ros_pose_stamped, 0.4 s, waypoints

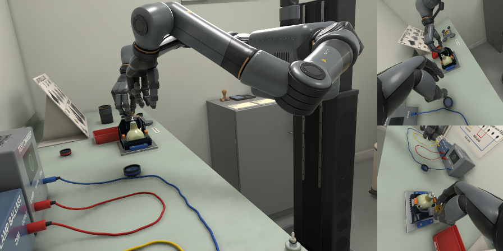R 583 -223 119, 0 -1 -100, 71 70 -1, 16, tips 17 30 123, 25 64 125, 6 62 124, -13 42 57. L 582 37 188, 0 0 -100, -17 99 0, 30, tips 17 -24 123, 26 -70 125, 6 -71 125, -13 -40 67. Base. Camera 794 788 322, -38 -89 -26, -90 42 -10
right_pose: {position: {x: 0.5831, y: -0.2230, z: 0.1188}, orientation: {x: -0.385, y: -0.923, z: 0.004, w: 0.000}}
right_gripper: {position: 0.0159}
right_thumb: {thumb_x: 0.0169, thumb_y: 0.0303, thumb_z: 0.1231}
right_index: {index_x: 0.0250, index_y: 0.0636, index_z: 0.1246}
right_middle: {middle_x: 0.0056, middle_y: 0.0617, middle_z: 0.1238}
right_ring: {ring_x: -0.0135, ring_y: 0.0422, ring_z: 0.0567}
left_pose: {position: {x: 0.5821, y: 0.0375, z: 0.1880}, orientation: {x: -0.085, y: 0.996, z: 0.002, w: 0.000}}
left_gripper: {position: 0.0305}
left_thumb: {thumb_x: 0.0165, thumb_y: -0.0236, thumb_z: 0.1234}
left_index: {index_x: 0.0257, index_y: -0.0704, index_z: 0.1249}
left_middle: {middle_x: 0.0056, middle_y: -0.0706, middle_z: 0.1246}
left_ring: {ring_x: -0.0131, ring_y: -0.0401, ring_z: 0.0665}
base: {forward: 0.0000, left: 0.0000, turn_left: 0.000}

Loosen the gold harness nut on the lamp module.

right_pose: {position: {x: 0.5835, y: -0.2222, z: 0.1198}, orientation: {x: 0.007, y: -1.000, z: 0.004, w: 0.002}}
right_gripper: {position: 0.0012}
right_thumb: {thumb_x: 0.0196, thumb_y: 0.0516, thumb_z: 0.1162}
right_index: {index_x: 0.0240, index_y: 0.0504, index_z: 0.1201}
right_middle: {middle_x: 0.0056, middle_y: 0.0532, middle_z: 0.1201}
right_ring: {ring_x: -0.0133, ring_y: 0.0414, ring_z: 0.0571}
left_pose: {position: {x: 0.5823, y: 0.0364, z: 0.1880}, orientation: {x: -0.085, y: 0.996, z: 0.002, w: 0.000}}
left_gripper: {position: 0.0307}
left_thumb: {thumb_x: 0.0166, thumb_y: -0.0232, thumb_z: 0.1234}
left_index: {index_x: 0.0253, index_y: -0.0706, index_z: 0.1249}
left_middle: {middle_x: 0.0056, middle_y: -0.0708, middle_z: 0.1247}
left_ring: {ring_x: -0.0131, ring_y: -0.0401, ring_z: 0.0666}
base: {forward: -0.0001, left: 0.0000, turn_left: 0.000}
